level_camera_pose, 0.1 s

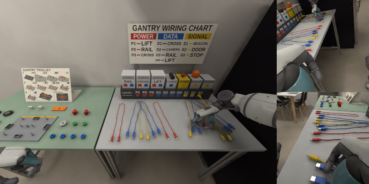R 416 584 367, -10 89 -45, -97 0 23, 14, tips 24 34 134, 26 82 135, 9 54 93. L -413 463 93, 13 97 -22, -86 0 -51, 11, tips 24 -36 133, 26 -81 135, 8 -54 93. Base. Head 0 37. Camera 606, 0 60 80, 100 0 0
R604646342490589455403500523014t500500500i500500500m500500500 L397616273513597478414500449011t500500500i500500500m500500500 B500500500 E500500

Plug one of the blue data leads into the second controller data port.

R606649340490588454402501522014t501501500i500501500 E499500
